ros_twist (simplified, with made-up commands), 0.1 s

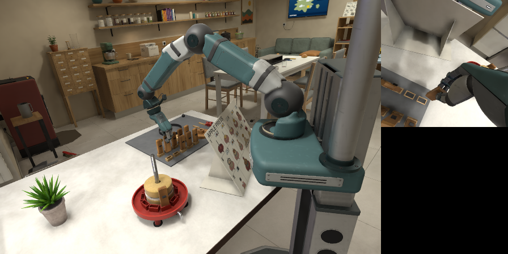R 550 -181 165, 17 -32 -93, -74 59 -33, 8, tips 16 34 124, 23 58 125, 7 58 126. Base. Camera 153 719 656, 26 -87 -42, -96 -25 -9

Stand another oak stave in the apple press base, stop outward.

twist: {linear: {x: 0.035, y: 0.280, z: 0.045}, angular: {x: -0.34, y: -0.24, z: -0.40}}
gripper: {position: 0.000}
thumb: {thumb_x: 0.000, thumb_y: 0.000, thumb_z: 0.000}
index: {index_x: 0.000, index_y: 0.000, index_z: 0.000}
middle: {middle_x: 0.000, middle_y: 0.000, middle_z: 0.000}
cmd_vel: {linear: {x: 0.000, y: 0.000}, angular: {z: 0.00}}
